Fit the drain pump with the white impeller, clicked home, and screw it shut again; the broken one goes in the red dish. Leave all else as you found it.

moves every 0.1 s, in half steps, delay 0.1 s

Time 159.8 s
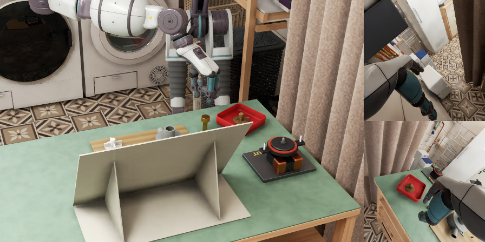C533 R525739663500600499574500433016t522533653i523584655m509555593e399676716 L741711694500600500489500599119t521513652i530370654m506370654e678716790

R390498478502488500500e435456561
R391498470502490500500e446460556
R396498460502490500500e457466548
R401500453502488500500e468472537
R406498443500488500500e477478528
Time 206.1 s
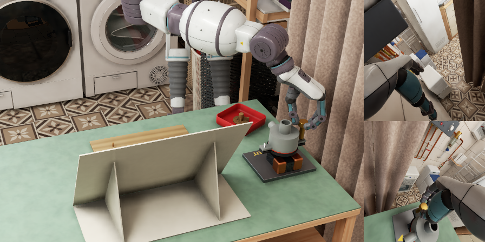C533 R594725607500600501589501455016t519540652i533578654m508574653e478668680 L741711694500600500489500599119t521513652i530370654m506370654e678716790

R504498502498572500500
R504500502500576500500
R504500502500580500500
R504500502500588502500
R506500501498596502500
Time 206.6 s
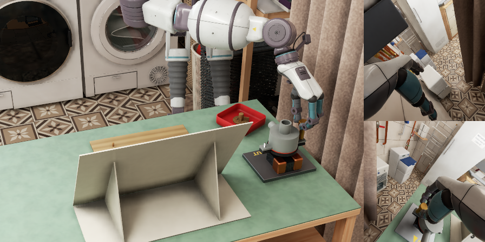C533 R594725607501600501542500409016t519540652i534578654m508574653e477670680 L740711694500600500489500599119t521513652i530370654m506370654e678716790

R506500501498592502500
R506498501500574504500t504517495i499491498m500493498e578496505
R504496498500518504500t502506498i500497499m500498499
R504496498500460504500t501500500i500501500m500501500
R502496498500420502500t501500500e434494495
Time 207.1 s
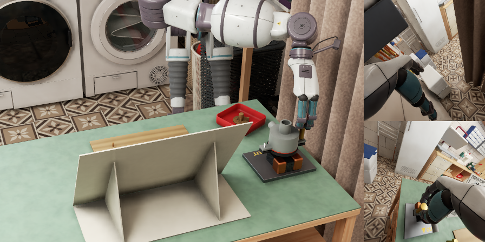C533 R595725607500600500494500400017t518539652i534578654m508574653e491671681 L741711694500600500489500599119t521513652i530370654m506370654e678716790

R500496500500404500500t501500500i500502500m500501500
R498498500500406498500e436482497
R500500500502414498500t500499499i500503500m500502499
R500498498502422498500
R500502500502426496500i500501500
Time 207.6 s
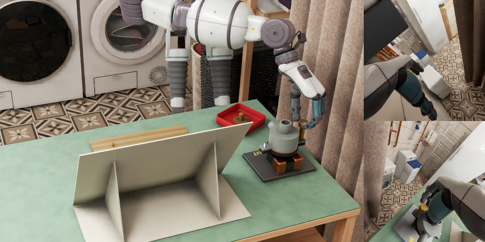C533 R595724607499600499565500424023t519536652i534581654m508578653e477668680 L741711694500600500489500599119t521513652i530370654m506370654e678716790

R498500498502428496500i500499500e504498498
R498500498502428498500i500498500
R498498498502428498500
R500502500502428498500t501499501i499500500m500502501
R500502498502428500500t502499501i500500501m501503501
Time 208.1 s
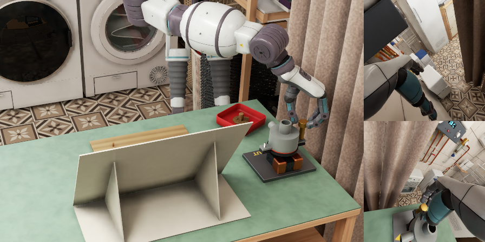C533 R594724607500600499597500478023t519536652i534580654m508579653e480669680 L740711694500600500489500599119t521513652i530370654m506370654e678716790

R500502498502426502500t502502501i500501500m501503501
R502502498502434500500t501504501
R502502500502484500500i500501500e528488499
R500502502502538502500t500502500
R496502504500568502500t501510497i500496499m500496499
